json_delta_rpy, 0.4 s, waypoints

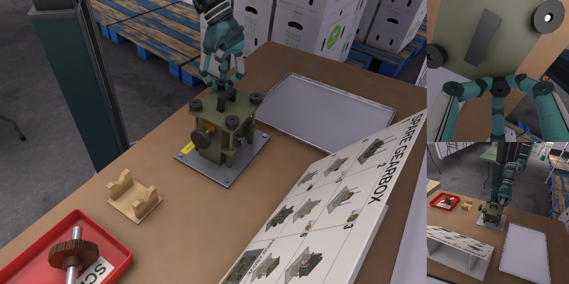R 266 -287 162, 0 -1 -100, -67 74 -1, 18, tips 0 -15 151, 18 10 153, -14 8 151. Base. Camera 120 -893 571, 14 69 -70, 98 -19 1

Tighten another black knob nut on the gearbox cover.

{"arm": {"position": {"x": -2.3, "y": -0.7, "z": -1.8}, "rotation": {"roll": 0.1, "pitch": 0.2, "yaw": -0.2}, "grip": 0.19, "thumb": {"thumb_x": 0.0, "thumb_y": -6.7, "thumb_z": 0.9}, "index": {"index_x": 3.6, "index_y": 2.3, "index_z": 0.1}, "middle": {"middle_x": -5.6, "middle_y": 2.9, "middle_z": 0.7}}}
